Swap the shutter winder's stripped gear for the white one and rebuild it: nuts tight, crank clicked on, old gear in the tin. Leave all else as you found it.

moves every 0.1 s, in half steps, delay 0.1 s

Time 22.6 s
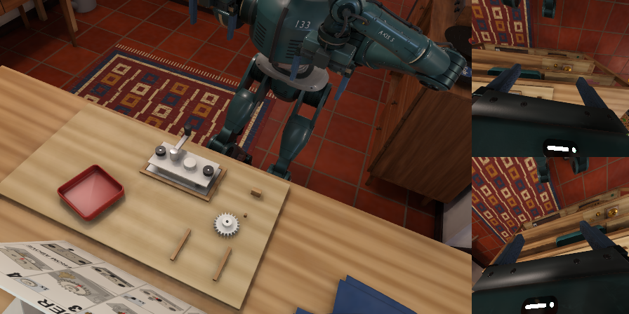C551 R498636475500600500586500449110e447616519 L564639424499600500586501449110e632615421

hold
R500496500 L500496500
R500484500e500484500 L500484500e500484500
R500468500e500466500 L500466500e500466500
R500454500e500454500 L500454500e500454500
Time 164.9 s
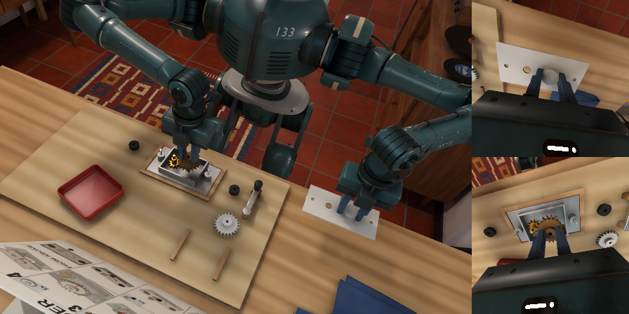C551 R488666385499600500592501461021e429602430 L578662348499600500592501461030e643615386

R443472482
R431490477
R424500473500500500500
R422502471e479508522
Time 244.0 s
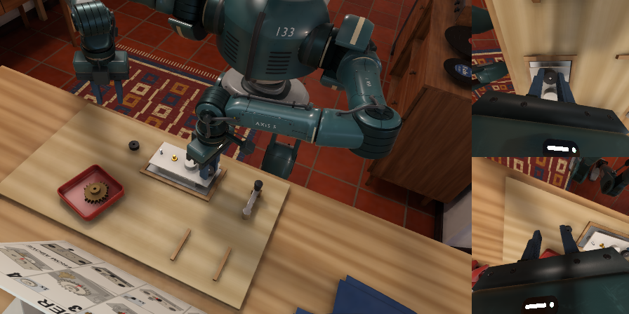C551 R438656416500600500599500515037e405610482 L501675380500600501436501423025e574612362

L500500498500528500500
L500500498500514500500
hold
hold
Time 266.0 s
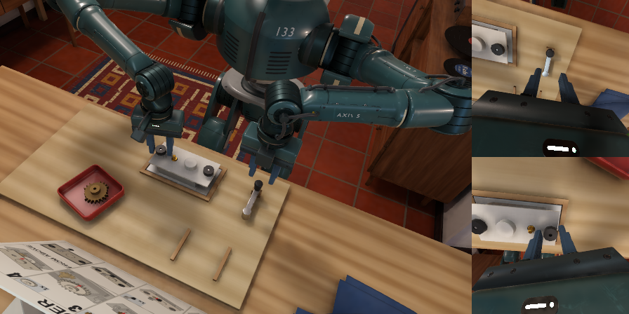C551 R471673393500600500401500488033e418602444 L530657365499600500592501460036e606598367

R500500500500388500500
R500498498500390500500
R500500500500390500500
R500500500500390500500e498508500
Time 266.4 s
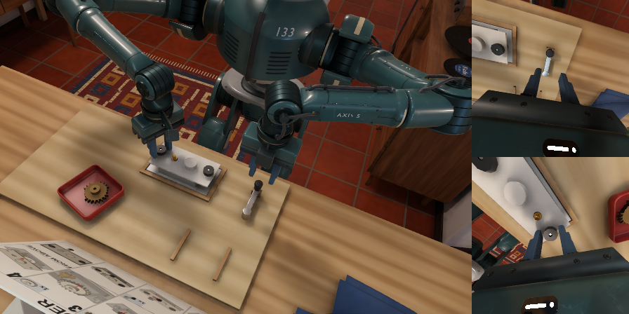C551 R472673393500600500441500419033e418605444 L531657365499600500592501460036e606598367

R500500500500392500500
R500498500500390500500
R500500500500390500500
R500500500500390500500e498506500
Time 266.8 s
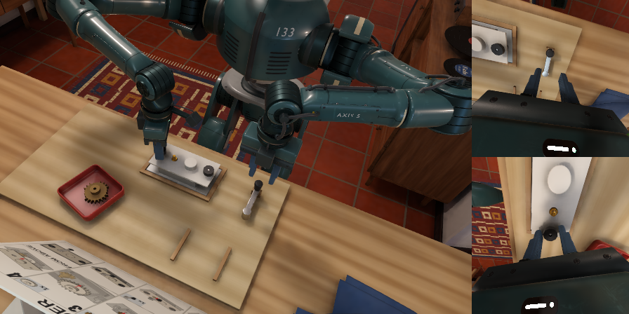C551 R472673393500600500517500401033e417607444 L530657365499600500592501460036e606598367

R500502502500390500500
R500500500500388500500
R500500500500390500500
R500500498500390500500e498504502
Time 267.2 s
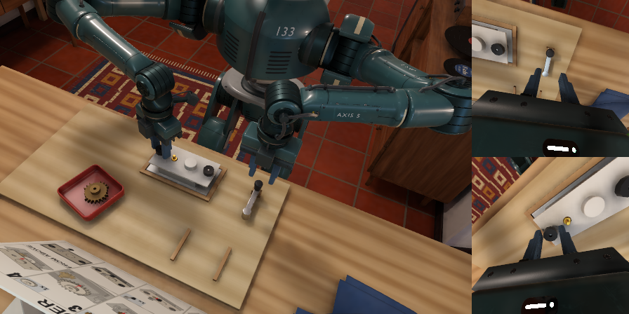C551 R471673393500600500583500444033e417609444 L530657365499600500592501460036e606598367

R500500500500390500500
R500498500500390500500
R500498500500394500500
R500502500500412500500e500500500
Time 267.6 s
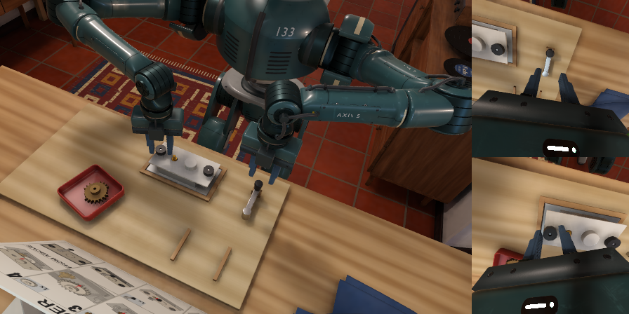C551 R471673393500600500598500521033e416611444 L530657365499600500592501460036e606598367

R502502500500436500500
R502500500500464502500
hold
hold
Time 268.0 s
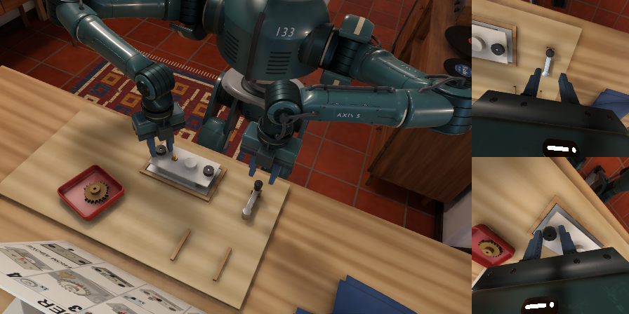C551 R471673393500600500587501549033e417610443 L531657365499600500592501460036e606598367

R500500500500500500496
hold
R500500500500500500496
hold
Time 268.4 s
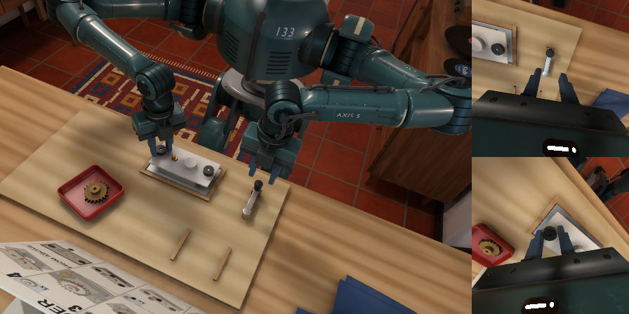C551 R471673393499600500587501549026e417610443 L530657365499600500592501460036e606598367

R502500500500502498496
hold
R502500500500500500496
hold
hold
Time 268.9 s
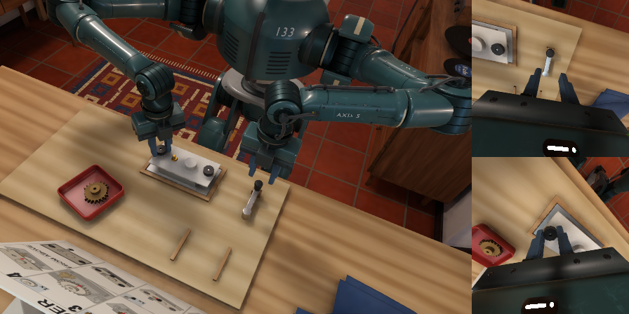C551 R471673393500600500587501549025e416610443 L530657365499600500592501460036e606598367

hold
R502500500500522500500
R500500500500548500505
R500500500500578498500
R500500500500600500500
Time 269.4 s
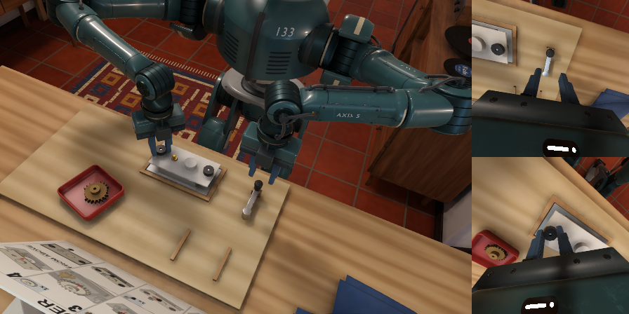C551 R471673393500600500596500527025e416610444 L530657365499600500592501460036e606598367

R500500500500608500500e502488500
R500500500500610498500
R502500500500610500500
R502500500500612500500
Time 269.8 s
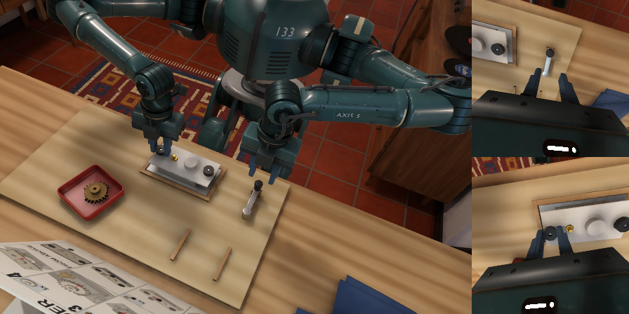C551 R471673393500600500587500451025e417608443 L531657365499600500592501460036e606598367

R502500500500610500500e500492502
R502500500500610500500
R502500500500610500500e502490500
R502500500500610500500
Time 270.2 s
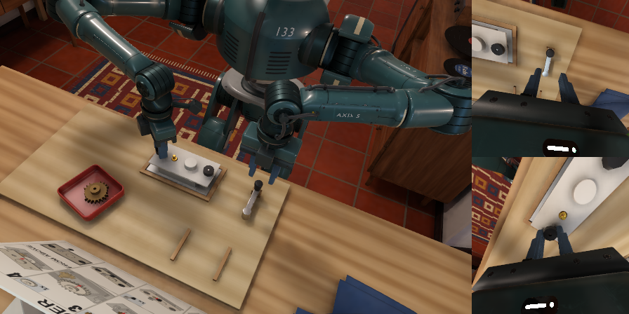C551 R471673393500600500525501403025e417607443 L530657365499600500592501460036e606598367

R500500500498610500500e501484504
R500500500498610500500
R500500500500610500500
R500500500500610500500
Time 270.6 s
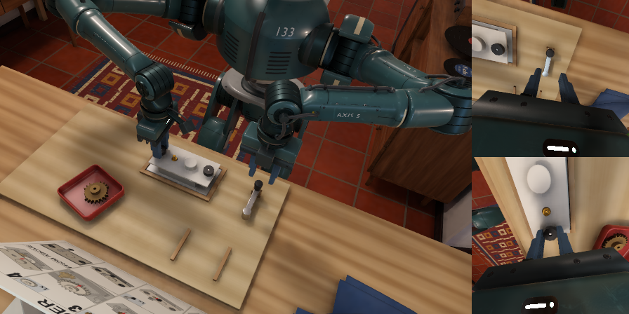C551 R471673393500600500447500415025e418604444 L531657365499600500592501460036e606598367

R500500500500610500500
R500500500500612500500e504486501
R500500500500610500500
R500502500500610500500
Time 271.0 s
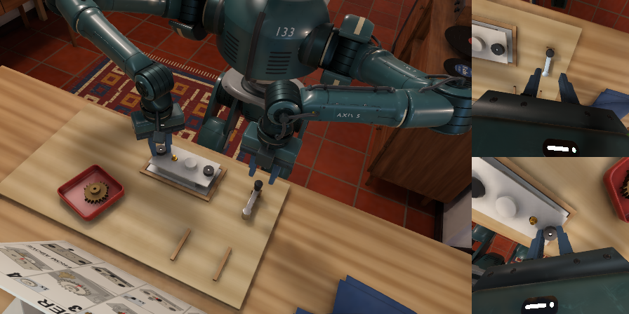C551 R471673393500600500402500479025e418602444 L531657365499600500592501460036e606598367

R500502500500612500500e506484499
R500500500500610500500
R500500500500610500500
R500500500500610500500
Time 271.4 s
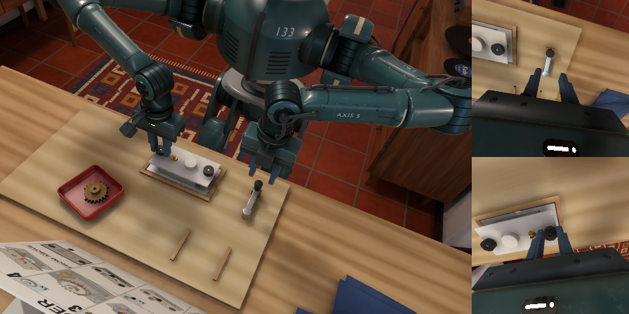C551 R471673393500600500417500556025e419599444 L531657365499600500592501460036e606598367

R500500500500610500500
R500500500500610500500e508480500
R500500500500610500500
R500500500500606500500
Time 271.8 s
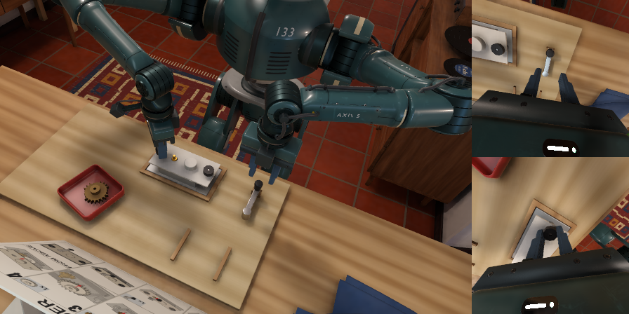C551 R471673393500600500484500599025e421596444 L530657365499600500592501460036e606598367

R500500500500588500500
R500500500500564500500
R500500500500536500500
hold
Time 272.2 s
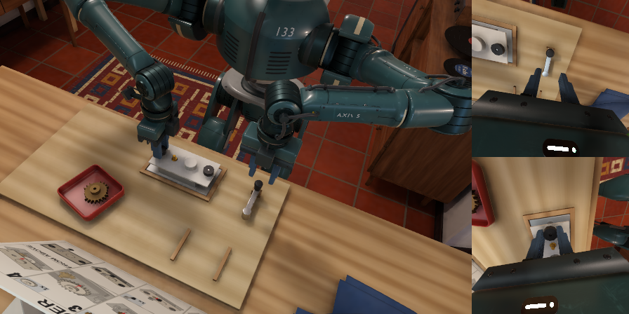C551 R471673393500600500540500592025e422594444 L530657365499600500592501460036e606598367

hold
hold
R500500500500500500514
R500500500500500500508
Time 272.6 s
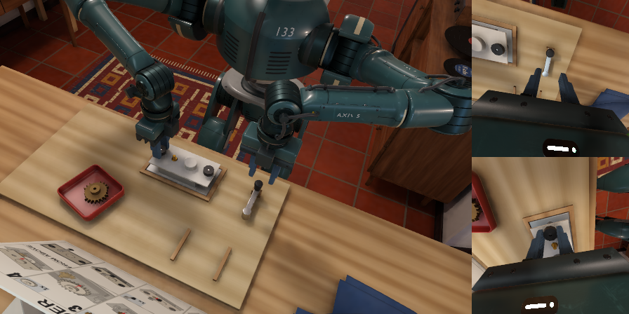C551 R471673393500600500542500591027e422594444 L530657365499600500592501460036e606598367

hold
hold
hold
hold
R500500500500488500500
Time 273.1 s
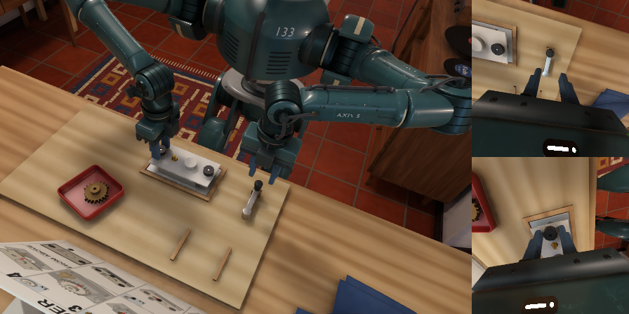C551 R471673393500600500542500591033e422594444 L530657365499600500592501460036e606598367

R500500500500466500500
R500500500500438500500
R500500500500412500500e496508501
R498500500500396500500
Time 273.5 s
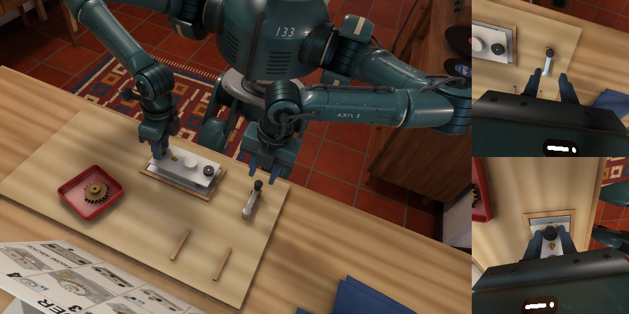C551 R471673393500600500511500599033e421596444 L530657365499600500592501460036e606598367

R500500500500390500500
R500500500500390500500
R500500498500390500500e496510499
R500500500500390500500
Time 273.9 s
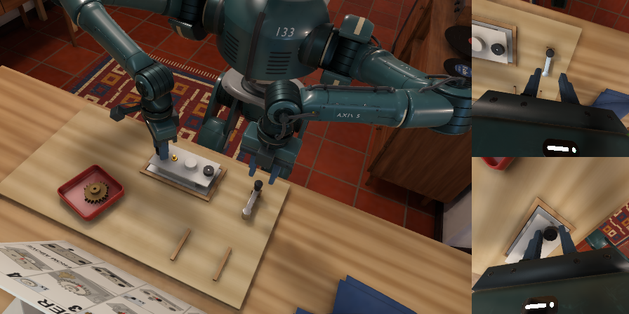C551 R471673393500600500436500577033e420599444 L530657365499600500592501460036e606598367

R500500500500392500500
R500500500500390500500
R500502500500388500500
R500500500500390500500e498508500
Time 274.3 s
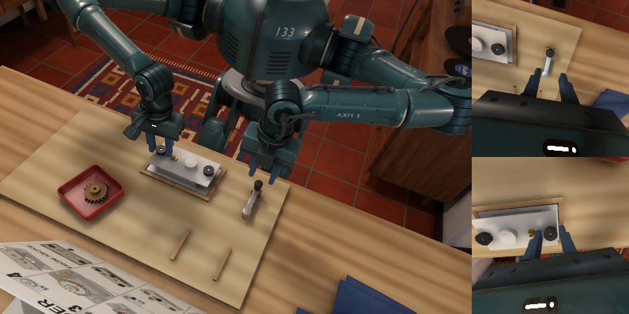C551 R471673393500600500400500507033e418603444 L530657365499600500592501460036e606598367

R500500500500390500500
R502500500500390500500
R500500500500390500500
R500500500500390500500e498506500
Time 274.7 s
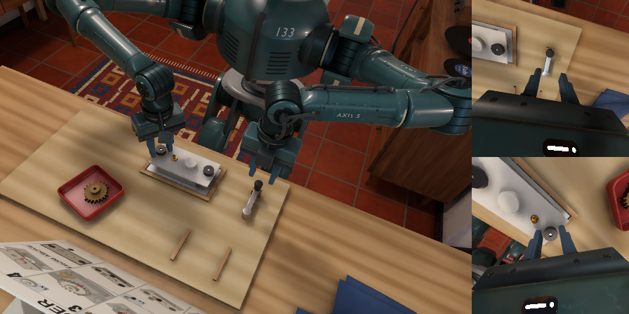C551 R472673393500600500426500433033e418605443 L531657365499600500592501460036e606598367

R500500500500390500500
R500500500500390500500
R500500500500390500500
R500500500500390498500e498506502
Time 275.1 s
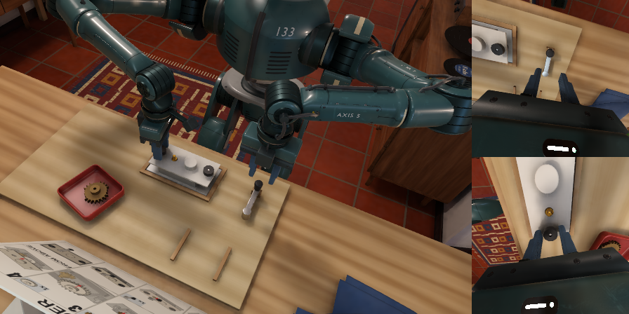C551 R472673393500600500497500400033e417607443 L531657365499600500592501460036e606598367

R500500500500390500500
R500500500500390500500
R500500500500390500500
R500500500500390500500e498506502
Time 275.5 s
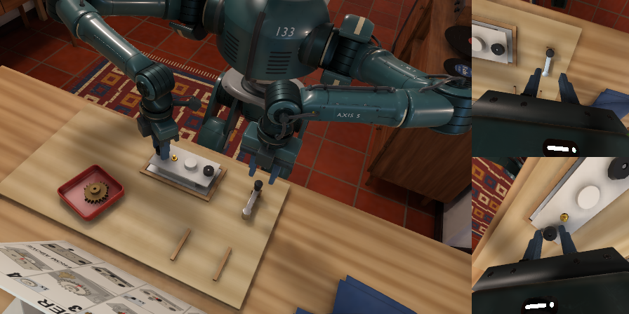C551 R472673393500600500563500422033e417608443 L531657365499600500592501460036e606598367

R500500500500390500500
R500500500500390500500
R500500500500390500500
R500502500500402500500e500504498
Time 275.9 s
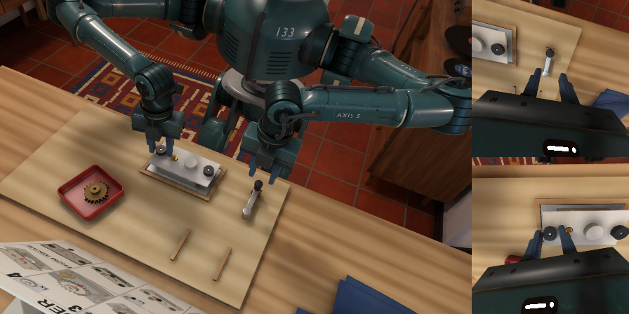C551 R471673393500600500600500501033e416611444 L531657365499600500592501460036e606598367

R500500500500422500500
R500500500500450500500
hold
R500500500
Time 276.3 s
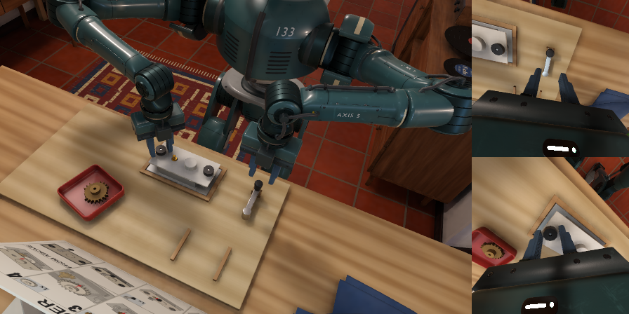C551 R471673393500600500587500549033e416611444 L530657365499600500592501460036e606598367

hold
R500500500500500500496
hold
R500500500500500500496
R500500500500500500496
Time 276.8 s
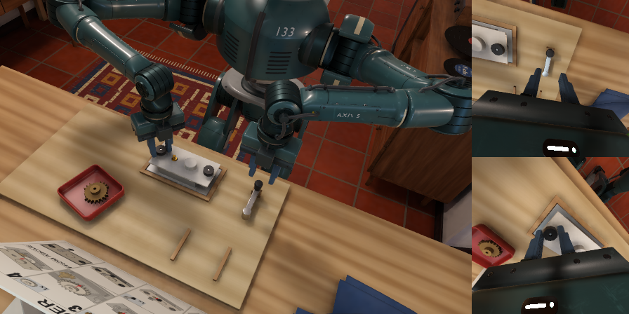C551 R471673393500600500587500549028e416611444 L530657365499600500592501460036e606598367

hold
R500500500500500500496
hold
R500500500500500500496
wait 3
R500500500500500500505
hold
hold
R500500500500522500500
R500500500500548500500
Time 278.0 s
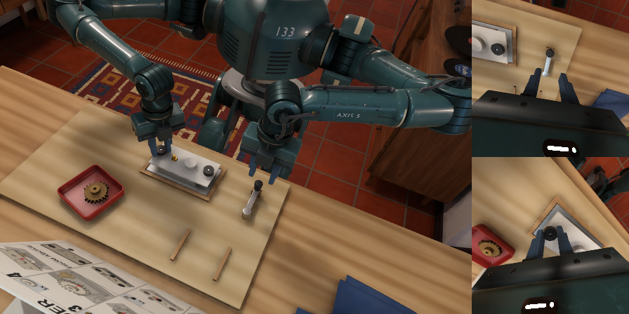C551 R471673393500600500588500547025e416611444 L530657365499600500592501460036e606598367

R500500500500576500500
R500500500500598500500e502488500
R500500500500608500500
R500500500500610500500
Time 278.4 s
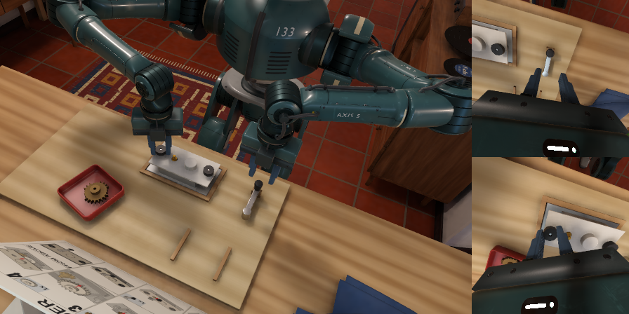C551 R471673393500600500599500490025e417609444 L530657365499600500592501460036e606598367

R500500500500612500500
R500500500500612500500e504488499
R500500500500612500500
R500500500500610500500
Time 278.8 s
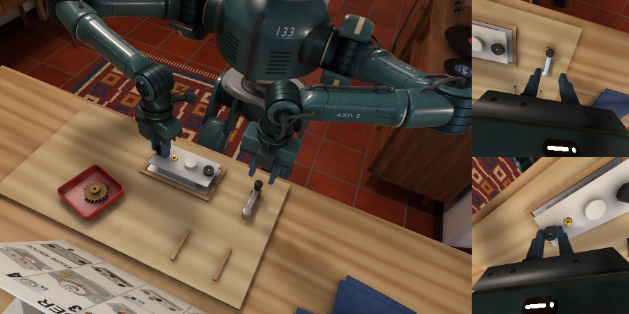C551 R471673393500600500561500421025e417608444 L530657365499600500592501460036e606598367

R502500500500610500500
R502500500500608500500e502488500
R502500498500610500500
R502500498500610500500
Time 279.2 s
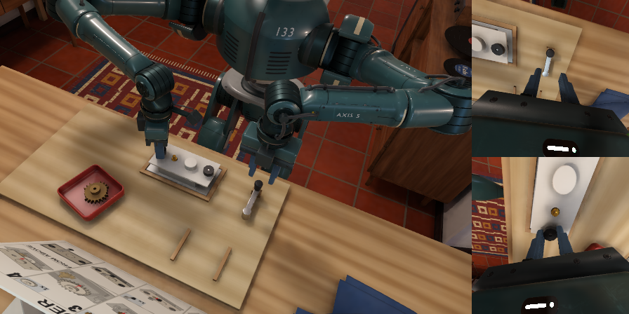C551 R471674393500600500485500401025e417606444 L530657365499600500592501460036e606598367

R502500498500610500500e504486499
R502500498500610500500
R500500500500610500500
R500500500500610500500
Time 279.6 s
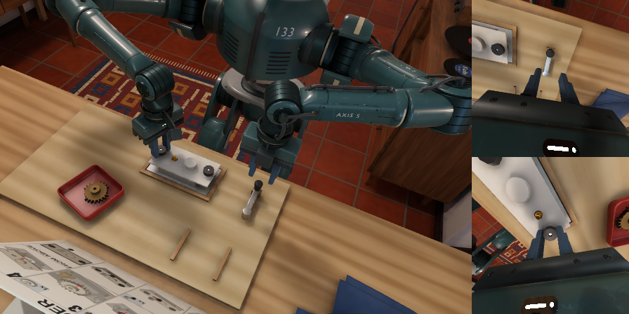C551 R471674393500600500418500442025e418604444 L530657365499600500592501460036e606598367

R502500500500612500500e504486501
R502500498500612500500
R502500498500610500500
R500500500500610500500e504484501
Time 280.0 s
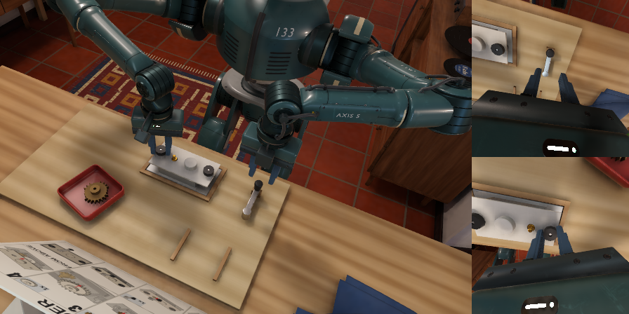C551 R471674393500600500402500520025e419601444 L530657365499600500592501460036e606598367

R500500500500610500500
R500500500500610500500
R500500500500610500500
R500500500500610500500e508482500
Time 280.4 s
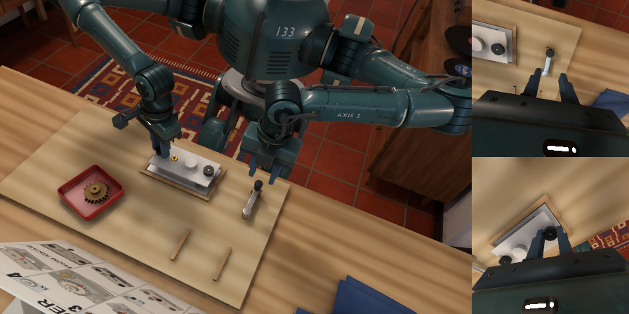C551 R471674393500600500446500584025e420599444 L530657365499600500592501460036e606598367

R500500500500610500500
R500500500500606500500
R500500500500588500500
R500500498500564500500
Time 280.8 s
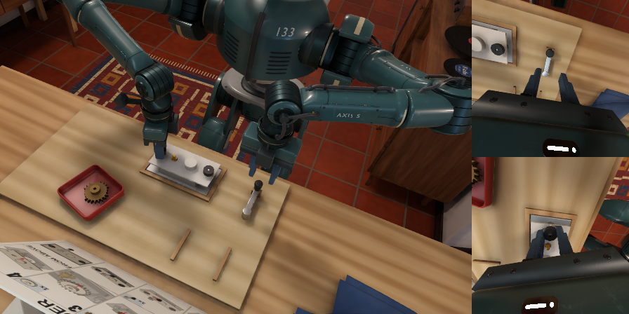C551 R471674393500600500521500598025e421595444 L531657365499600500592501460036e606598367

R500500498500534500500
R500500498500512500500
hold
hold
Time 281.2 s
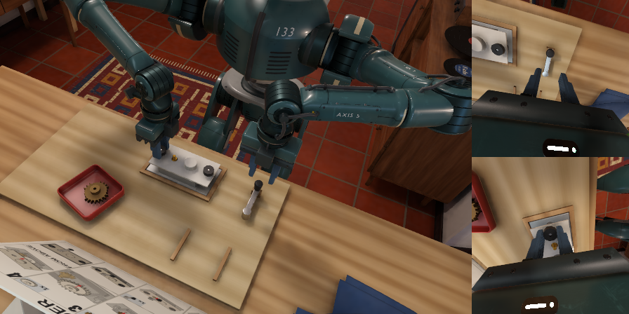C551 R471674393500600500542500591025e421595444 L530657365499600500592501460036e606598367

R500500498500500500514
R500500498500500500508
hold
hold
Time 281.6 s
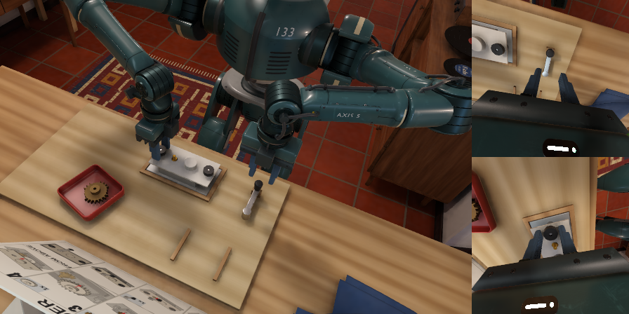C551 R471674393500600500542500591033e422595443 L531657365499600500592501460036e606598367

R500500502
hold
R500500500500488500500
R500500500500466500500
R500500500500438500500
R500500500500412500500e496508499
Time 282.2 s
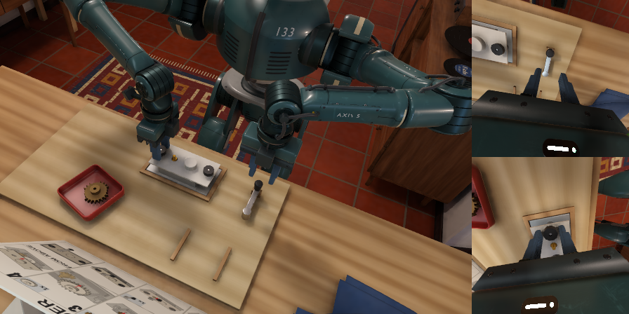C551 R471674393500600500532500595033e421595443 L531657365499600500592501460036e606598367

R500500500500396500500
R500500500500390500500
R500500500500390500500
R500500500500390500500
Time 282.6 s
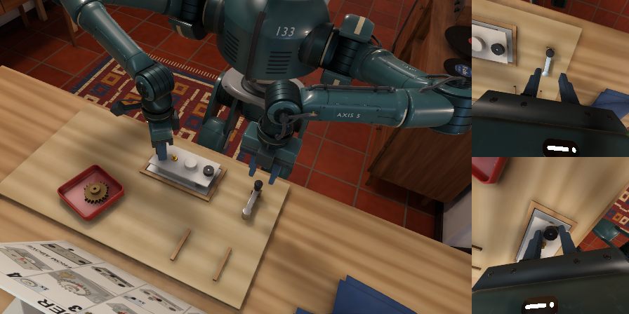C551 R471674393500600500453500588033e420599443 L530657365499600500592501460036e606598367

R500500500498390500500e495510503
R500500500498390500500
R500500500500390500500
R500500500500390500500
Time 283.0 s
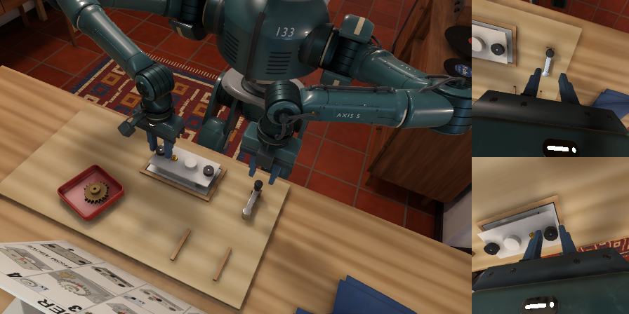C551 R471674392500600499407500537033e419601444 L531657365499600500592501460036e606598367

R500500500500390500500e498508500
R500500500500390500500
R500500500500390500500
R500500500500390500500
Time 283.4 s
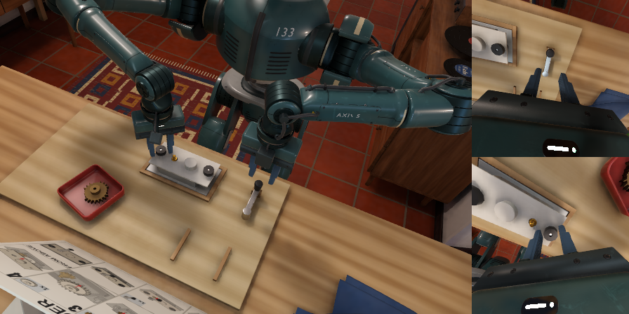C551 R472673393500600500414500450033e418604444 L531657365499600500592501460036e606598367

R500500502500390500500e498506500
R500500500500388500500
R500500500500390500500
R500502500500392500500
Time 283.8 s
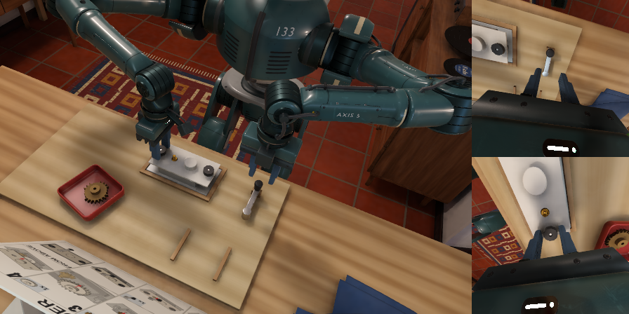C551 R472674393500600500477500403033e417606443 L531657365499600500592501460036e606598367

R500500500500390500500e498506502
R500500500500390500500
R500498500500390500500
R500500500500390500500
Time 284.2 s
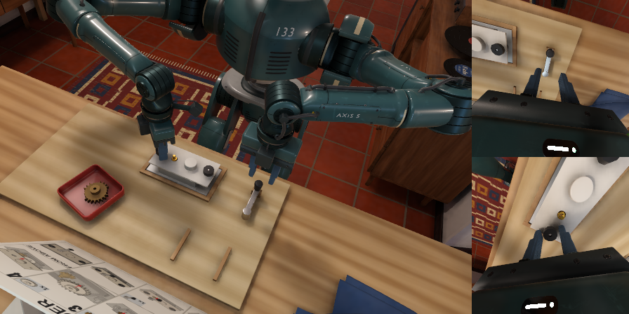C551 R472673393500600500554500416033e417608443 L531657365499600500592501460036e606598367

R500500500500390500500e498504502
R500500500500390500500
R500500500500388500500
R500500500500390500500
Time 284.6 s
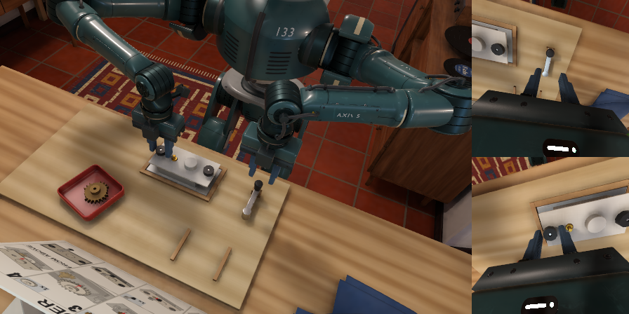C551 R472673393500600500598500481033e416610444 L531657365499600500592501460036e606598367

R498500500500402500500e500502500
R500500500500422500500
R500500500500452500500
R500500500500478500500
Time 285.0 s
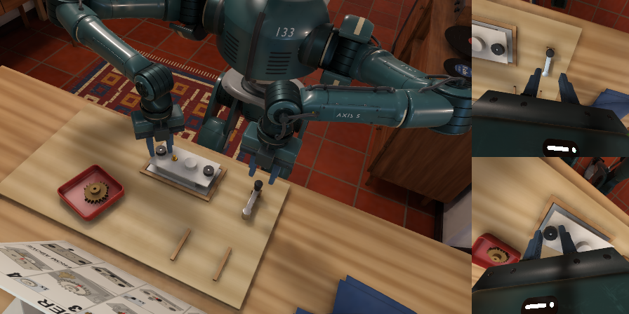C551 R471673393500600500590500544033e416611444 L531657365499600500592501460036e606598367

hold
hold
R500500500500502500496
hold
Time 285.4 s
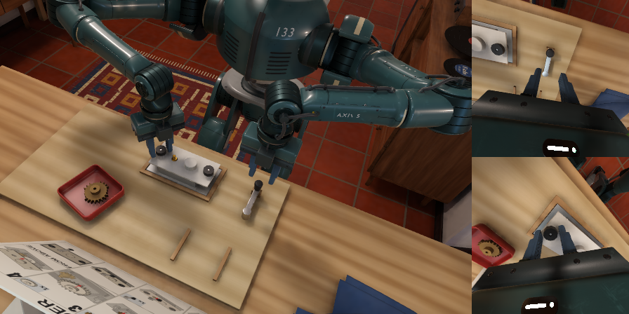C551 R471673393500600500587500549032e416611444 L531657365499600500592501460036e606598367

R500500500500500500496
hold
R500500500500500500496
hold
R500500500500500500496
hold
hold
R500500500500500500505
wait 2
R500502500500522500500
